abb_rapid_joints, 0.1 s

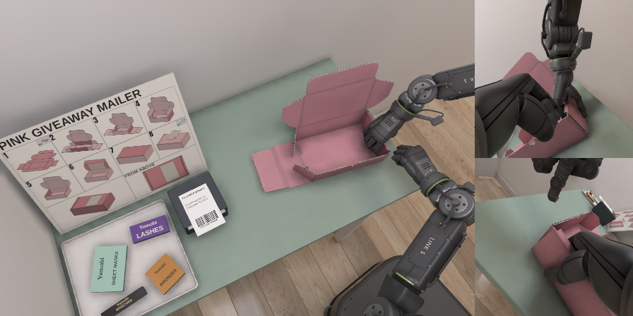R joints 85 28 -125 74 -35 36 98, 522 -88 799, 0 0 -100, -3 100 0, 6, tips 13 33 105, 18 54 105, 3 49 106, -10 46 102, -23 47 92. L joints 20 13 -66 114 -34 -70 60, 452 -67 879, 53 -13 -84, -82 19 -54, 0, tips 18 -37 68, 15 -39 104, 5 -36 63, -9 -34 55, -19 -33 51. Torso joints 728. Base. Camera 372 501 1738, 34 -24 -91, -58 -81 0
T_ROB_R: MoveAbsJ [85.2,27.7,-124.8,74.0,-35.1,36.0,97.9], vmax, fine, tool0;
T_ROB_R: g_MoveTo 5.6;
T_ROB_R: Set_thumb [12.9,33.5,104.6];
T_ROB_R: Set_index [18.0,54.2,105.3];
T_ROB_R: Set_middle [2.9,49.0,105.7];
T_ROB_R: Set_ring [-10.0,45.5,102.4];
T_ROB_R: Set_little [-23.3,47.3,91.7];
T_ROB_L: MoveAbsJ [20.4,13.4,-66.1,114.4,-34.1,-70.3,60.4], vmax, fine, tool0;
T_ROB_L: g_MoveTo 0.0;
T_ROB_L: Set_thumb [18.0,-36.7,67.5];
T_ROB_L: Set_index [14.7,-38.5,104.1];
T_ROB_L: Set_middle [5.0,-36.3,62.7];
T_ROB_L: Set_ring [-8.7,-33.8,55.2];
T_ROB_L: Set_little [-18.6,-32.6,50.5];
Set_torso [728.1];
Set_base [0.0,0.0,0.0];

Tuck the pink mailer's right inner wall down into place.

T_ROB_R: MoveAbsJ [85.7,27.7,-125.7,74.9,-35.2,34.1,99.9], vmax, fine, tool0;
T_ROB_R: g_MoveTo 0.0;
T_ROB_R: Set_thumb [12.9,41.0,102.0];
T_ROB_R: Set_index [17.8,49.0,104.1];
T_ROB_R: Set_middle [3.2,45.5,104.4];
T_ROB_R: Set_ring [-10.0,45.9,102.3];
T_ROB_R: Set_little [-22.5,47.4,91.7];
T_ROB_L: Set_thumb [17.4,-37.1,67.4];
T_ROB_L: Set_index [14.7,-38.6,104.4];
T_ROB_L: Set_middle [5.2,-36.9,63.3];
T_ROB_L: Set_ring [-8.8,-33.4,55.8];
T_ROB_L: Set_little [-18.5,-32.6,50.5];
Set_base [0.0,0.1,0.0];
